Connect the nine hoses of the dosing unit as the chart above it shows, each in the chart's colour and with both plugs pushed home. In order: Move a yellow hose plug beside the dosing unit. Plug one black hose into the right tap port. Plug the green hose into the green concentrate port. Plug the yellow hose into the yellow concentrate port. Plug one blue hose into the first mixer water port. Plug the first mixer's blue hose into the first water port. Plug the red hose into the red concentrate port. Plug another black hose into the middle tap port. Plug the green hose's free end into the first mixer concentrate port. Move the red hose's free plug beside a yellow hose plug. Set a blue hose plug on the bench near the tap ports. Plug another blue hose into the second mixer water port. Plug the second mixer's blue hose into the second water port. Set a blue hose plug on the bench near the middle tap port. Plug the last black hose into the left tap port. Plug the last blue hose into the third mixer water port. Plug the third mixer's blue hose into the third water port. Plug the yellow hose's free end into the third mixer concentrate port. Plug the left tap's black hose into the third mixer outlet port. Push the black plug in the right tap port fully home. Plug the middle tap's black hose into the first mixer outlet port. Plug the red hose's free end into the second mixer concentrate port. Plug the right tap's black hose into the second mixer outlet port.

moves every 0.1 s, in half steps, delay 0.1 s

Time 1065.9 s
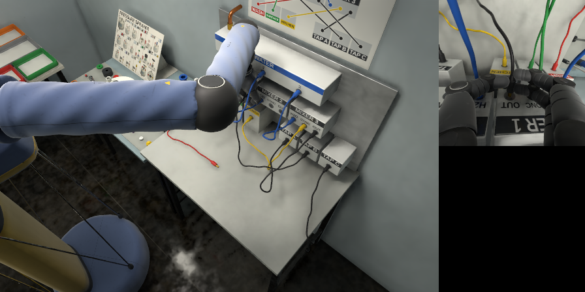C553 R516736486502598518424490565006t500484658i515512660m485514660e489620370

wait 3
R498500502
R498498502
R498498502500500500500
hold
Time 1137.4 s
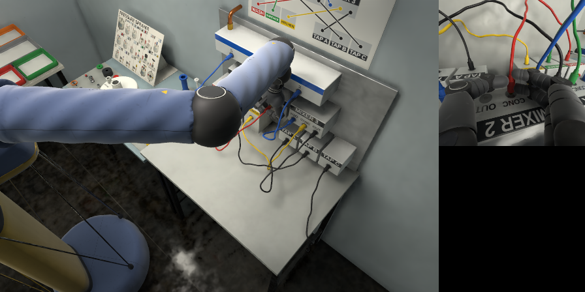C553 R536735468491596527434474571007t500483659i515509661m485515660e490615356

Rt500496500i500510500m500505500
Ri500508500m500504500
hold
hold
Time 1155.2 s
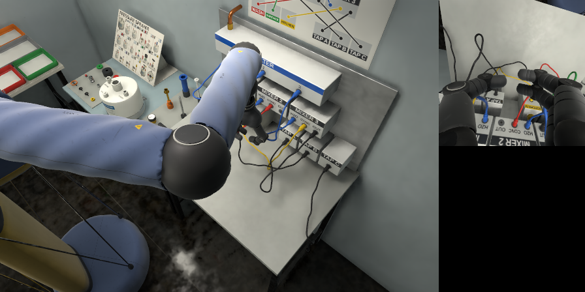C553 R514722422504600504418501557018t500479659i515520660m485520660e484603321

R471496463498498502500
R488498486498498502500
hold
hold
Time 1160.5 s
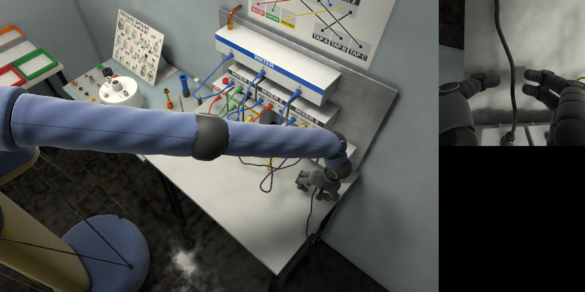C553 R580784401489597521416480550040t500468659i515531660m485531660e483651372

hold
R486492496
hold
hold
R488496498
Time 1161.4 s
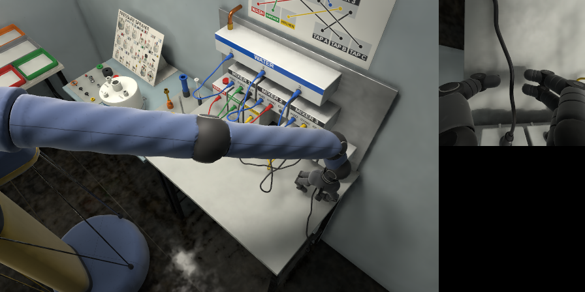C553 R579784401489597521416480550040t500468659i515530660m485530660e484650370

Rm500495500
Ri500495500m500495500
Rt500501500i500495500m500495500
Rt500501500i500495500m500495500
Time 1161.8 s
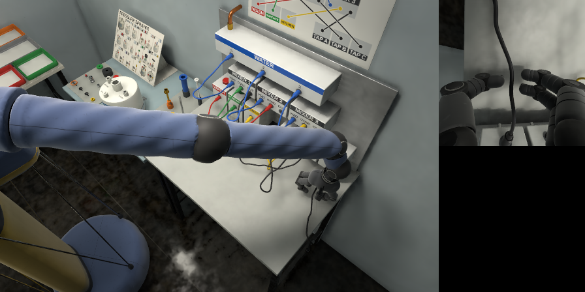C553 R579783401489597521416480550027t500475659i515524660m485524660e484650370

Rt500503500i500495500m500495500
Rt500503500i500495500m500495500
Rt500504500i500495500m500495500
Rt500504500i500495500m500495500
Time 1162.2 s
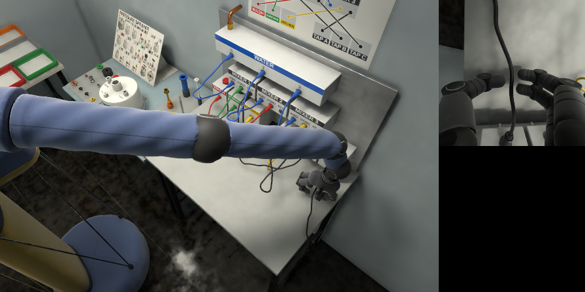C553 R579783401489597521416480550018t500478659i515518660m485518660e484650370

Rt500504500i500495500m500495500
Rt500504500i500495500m500495500
Rt500504500i500495500m500495500
Rt500504500i500495500m500495500
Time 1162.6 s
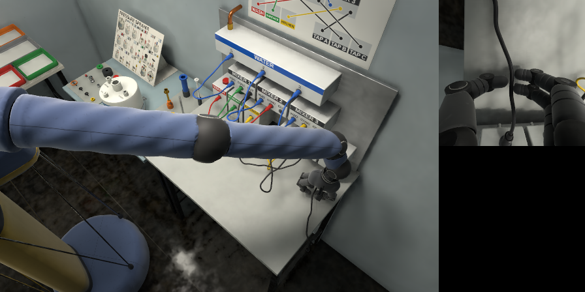C553 R579783401489597521416480550008t500482659i515513660m485512660e484650370

Rt500505499i500495500m500495500
Rt500505499i500496500
Rt500505500
Rt500504500
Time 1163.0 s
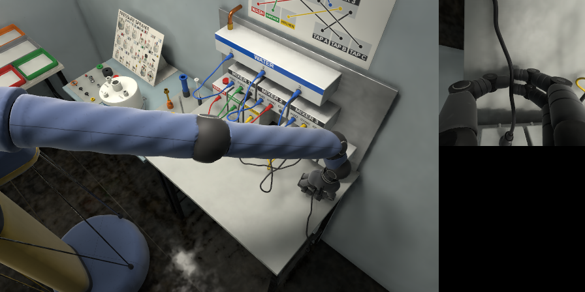C553 R579783401489597521416480550000t500488658i515507660m485507660e484650370

Rt500500499m500499500
Rt500502498i500497499m500497499
Rt500504497i500495498m500495498
R488494496500500502500t500506497i500494497m500494497
R486492492502500504500
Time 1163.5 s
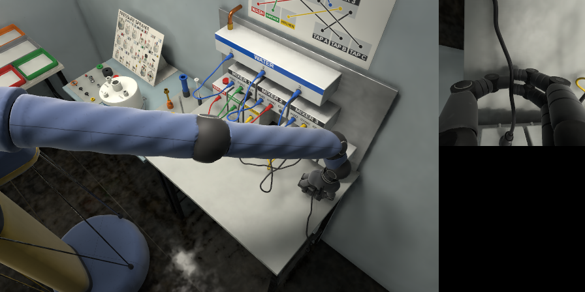C553 R579783401489597521416480550000t500491657i515505659m485505659e484650370

R486488492504500506500i500497498m500497498
R486486490504500506500
R484486492502498506500
R484486490502498506500
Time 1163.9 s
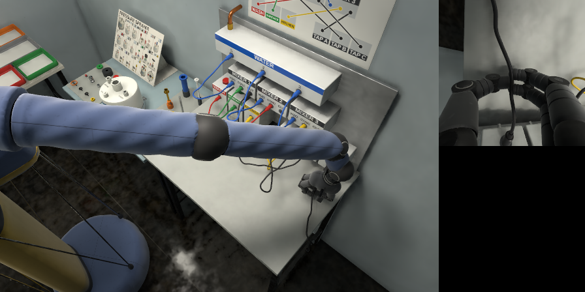C553 R578782400485596523416476549000t500492657i515504659m485504659e483652373

R484486492504498506500
R484486492504498506500
R484488492502498506500t500505498i500495498m500495498
R486488490502500506500
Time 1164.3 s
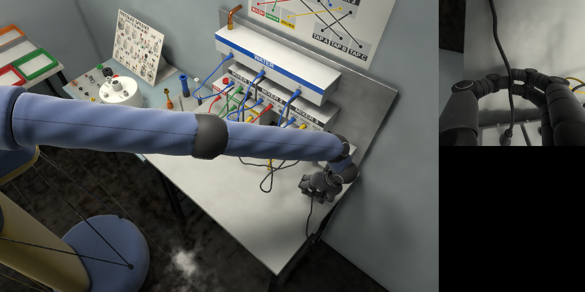C553 R577781398480595525417471547000t500492657i515504659m485504659e483653374

R486488490502500504500
R486488490502500504500t500505497m500495497
R486486490502500504500i500495497
R486486490502500504500m500495497
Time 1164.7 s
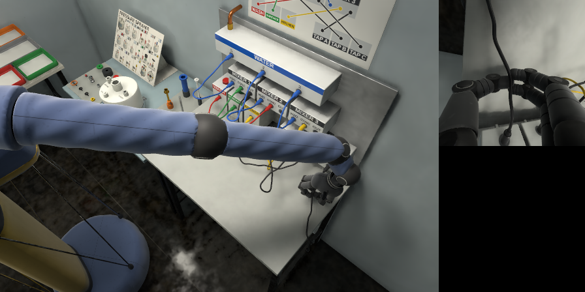C553 R576779397476594525418467546000t500492657i515503659m485503659e482654374

R486486490502500504500
R486488490502498504500e496514494
R486488490502498504500
R486486490502500502500
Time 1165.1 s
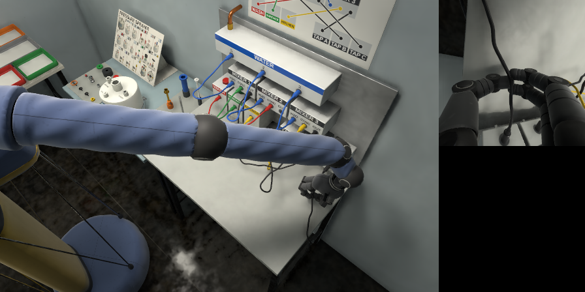C553 R575778395473593526419463545000t500492657i515503659m485503659e483653373

R484486492502502502500
R486486490
R486488488500500502500
R486486488
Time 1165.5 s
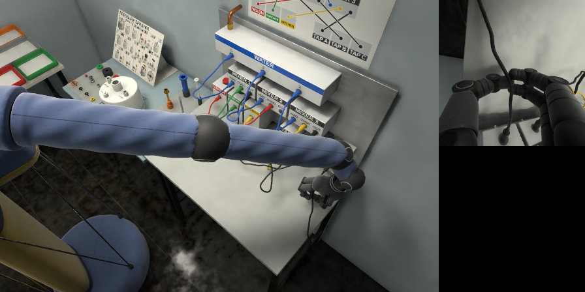C553 R573777393471592527419461545000t500492657i515503659m485503659e484650370

R486486490502500502500
R486486490502500502500
R486488490
R488486492500500502500
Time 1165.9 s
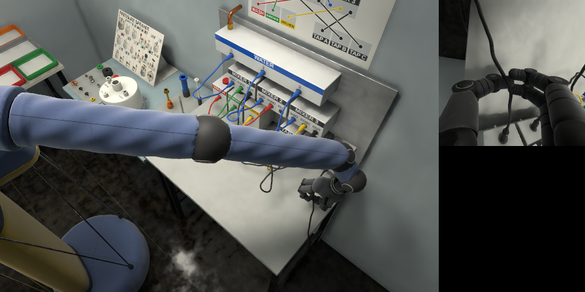C553 R572775391469591528420460544000t500492657i515503659m485503659e484649368

R488488490
R486490490
R488488490
R486488490500500502500
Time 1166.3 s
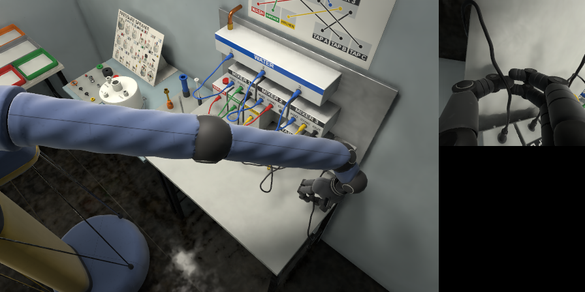C553 R571774389468591528420459544000t500492657i515503659m485503659e485646367

R488488490
R488490492
R488488490
R488488490
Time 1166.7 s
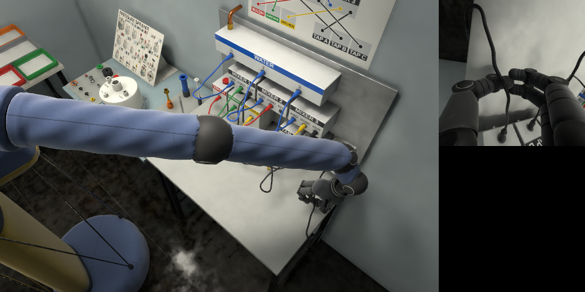C553 R570773388467590527421458544000t500492657i515503659m485503659e486645365

R488488488500502500500
R488490490500502502500
R488488490
R488488492
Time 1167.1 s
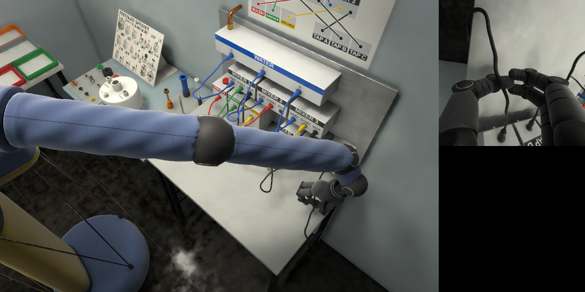C553 R569771386467590528421457544000t500492657i515503659m485503659e486642362

R490488490
R490488490
R490486488500500500500
R490488488500500502500
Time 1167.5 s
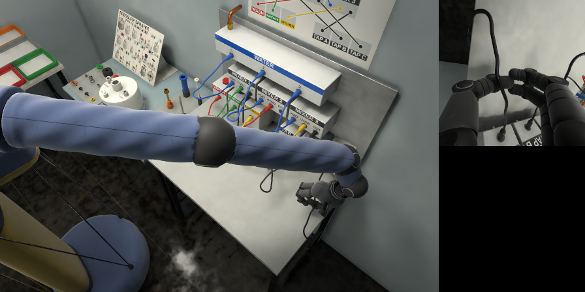C553 R568770384466590528421457544000t500492657i515503659m485503659e487639359

R488490490
R488490490
R490488488
R490488490
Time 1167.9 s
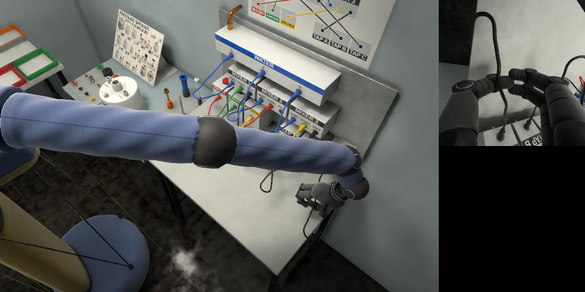C553 R567769382465590527422456544000t500492657i515503659m485503659e487638357

R490486490
R490486490
R490488490500502502500
R488490490
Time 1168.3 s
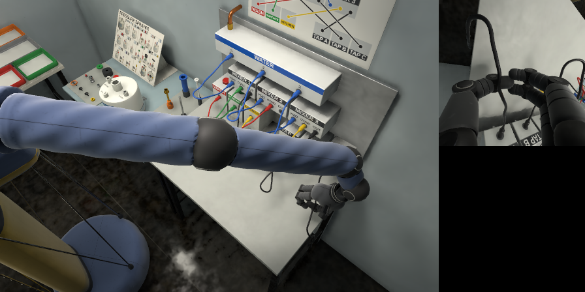C553 R567767380465590528421456544000t500492657i515503659m485503659e488635354

R490490492
R490488492
R490488492
R490488490
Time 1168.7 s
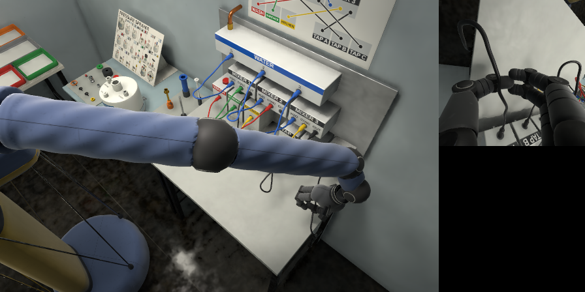C553 R566766378464589528422455544000t500492657i515503659m485503659e488633353

R490488490
R490488490
R492488490500500502500
R490488490
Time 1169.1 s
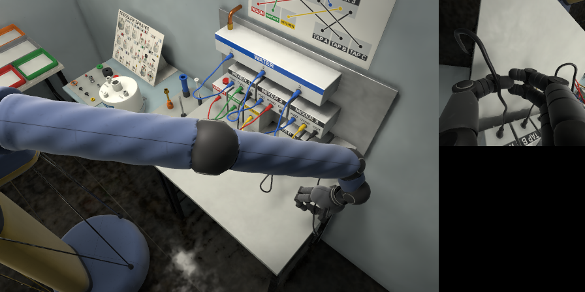C553 R565764376465589528422455544000t500492657i515503659m485503659e488631349

R490490492
R490488492
R490488492
R490488490498502500500
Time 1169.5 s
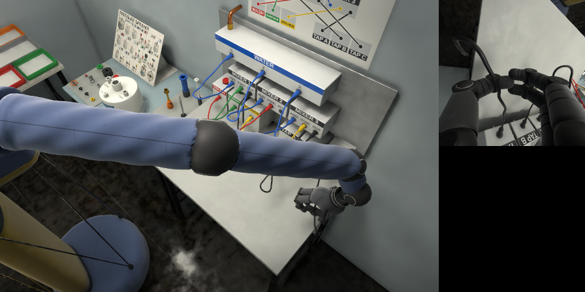C553 R564763375464589528423455544000t500492657i515503659m485503659e488630348

R490488490
R490488490
R490490492
R490490492
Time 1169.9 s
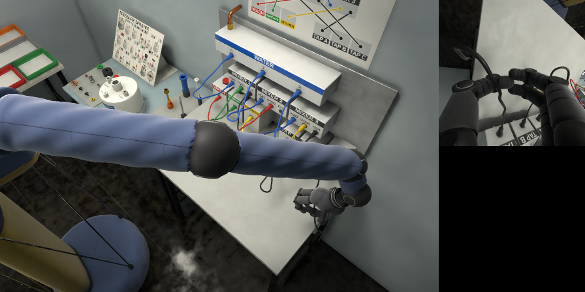C553 R563761373464589527423455545000t500492657i515503659m485503659e488627345

R490488490500500502500
R490488490
R490488492e498522516
R490488490
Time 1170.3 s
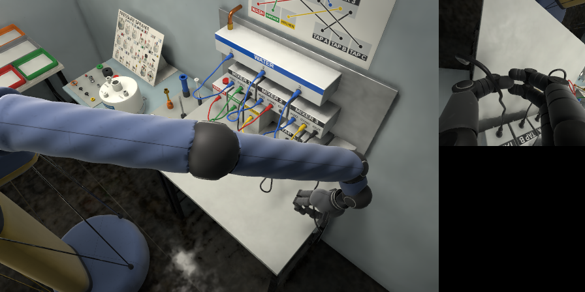C553 R562760371463589527423454545000t500492657i515503659m485503659e488626344

R490488490500502500500
R490488492
R490490492e500522520
R490490492
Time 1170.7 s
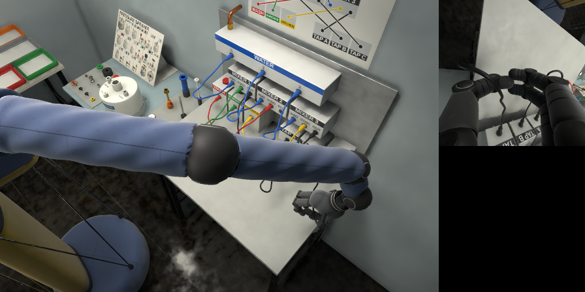C553 R561758369463589528424454545000t500492657i515503659m485503659e488625341

R490490492
R490488492
R490486492498502500500
R490488492e500522520
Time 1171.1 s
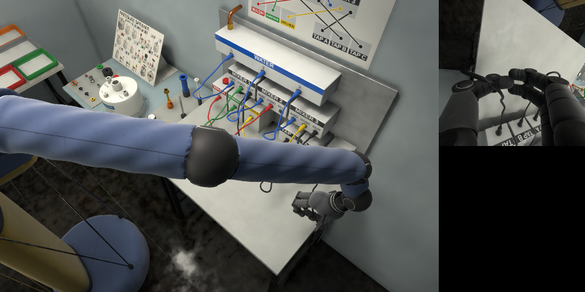C553 R560757368463589528424454545000t500492657i515503659m485503659e487624339

R488490492
R488490492500500502500
R490488492
R490488492
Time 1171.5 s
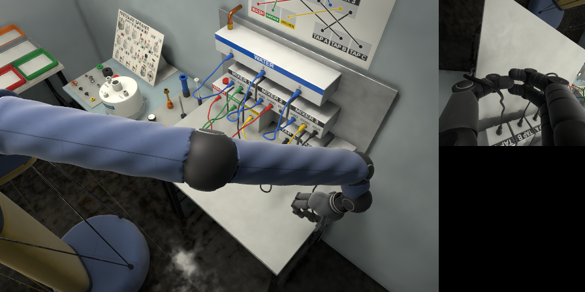C553 R559755366463589527424454546000t500492657i515503659m485503659e487624337

R490488490
R490488490498502500500
R490488490
R490488492
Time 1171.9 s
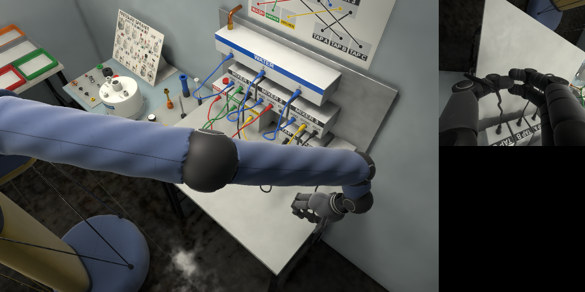C553 R559753364463589527424454547000t500492657i515503659m485503659e487622335

R490488492
R490488492e502520516
R490488490
R488488490
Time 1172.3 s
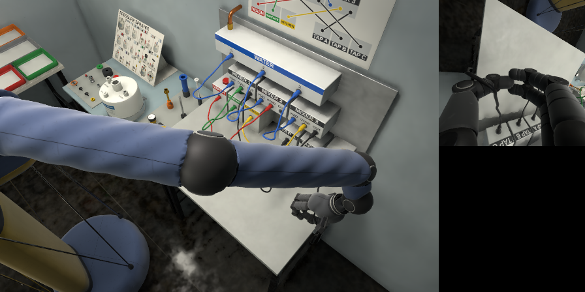C553 R558752363463589527424454547000t500492657i515503659m485503659e487621333

R488488490
R496498502
hold
hold
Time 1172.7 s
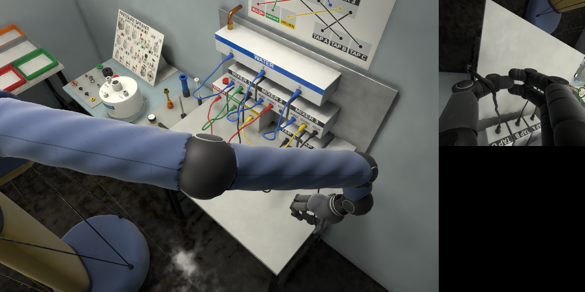C553 R557751362462589527424454547000t500492657i515503659m485503659e486621332

hold
hold
hold
hold
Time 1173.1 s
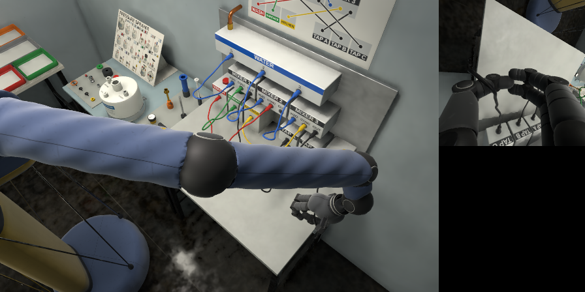C553 R558751362462589527425454547000t500492657i515503659m485503659e486621332

hold
hold
hold
hold
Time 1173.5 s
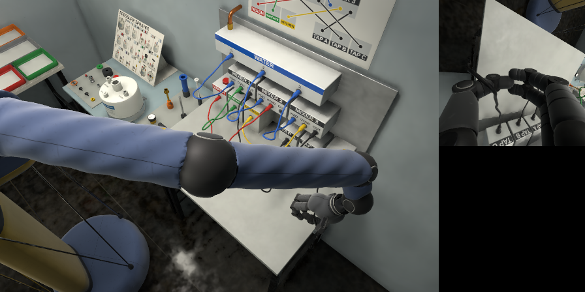C553 R558751363462589527425454547000t500492657i515503659m485503659e486621332

hold
hold
hold
hold
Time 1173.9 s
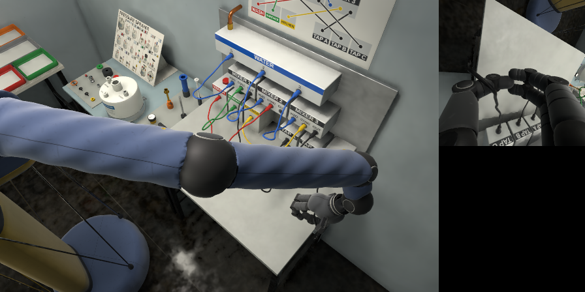C553 R558751363462589527425454547000t500492657i515503659m485503659e486621332

hold
hold
hold
hold
hold
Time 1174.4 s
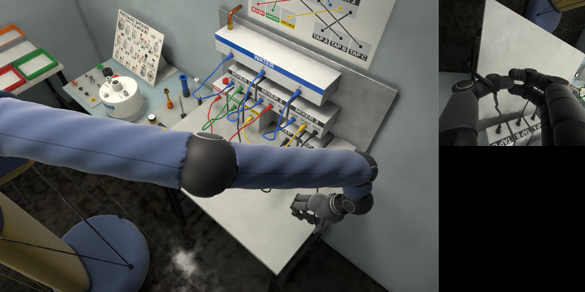C553 R558751363462589527425454547000t500492657i515503659m485503659e486621332

hold
hold
hold
hold
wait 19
